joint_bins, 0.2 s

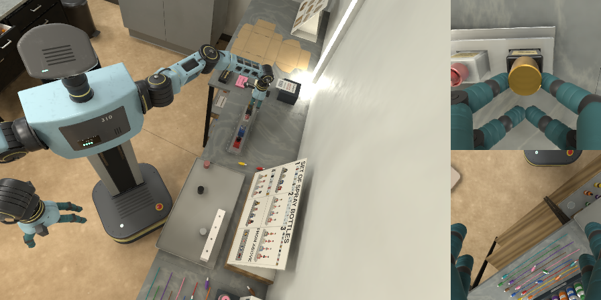R joints -19 131 45 121 132 -85 -38, 357 -201 399, 0 0 -100, 0 100 0, 112, tips 19 -66 131, 19 66 131, -19 66 131, -19 -66 131. L joints 100 118 -119 55 -82 71 64, 72 758 100, 1 -1 -100, -61 79 -1, 22, tips 19 18 132, 19 -20 131, -19 -8 127, -19 7 127. Torso joints 723. Base. Camera 711 15 1198, -37 35 -86, 51 85 13

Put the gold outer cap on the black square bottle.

128 128 128 128 128 128 128 255 128 128 128 128 128 128 128 128 128 128 128 128 129 128 127 128 128 127 128 17 128 128 128 128 127 128 128 128 128 128 128 128 128 128 128 128
